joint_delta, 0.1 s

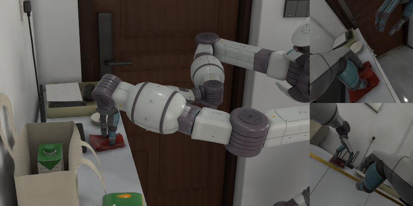R joints 131 54 -105 135 -1 -81 99, 745 -130 1007, 74 0 -67, 67 0 74, 43, tips 21 27 153, 30 90 154, 6 90 155. L joints 125 18 -77 52 112 -76 -52, 930 -10 978, 0 -1 -100, -9 100 -1, 45, tips 21 -25 153, 29 -89 154, 6 -91 154. Torso joints 312. Camera 1044 1404 1679, -18 -91 -37, -98 19 1

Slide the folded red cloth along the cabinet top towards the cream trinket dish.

R500500500500500501500501t500500500i500500500m500500500 L498481503493493507508499t501499500i500500500m500500500
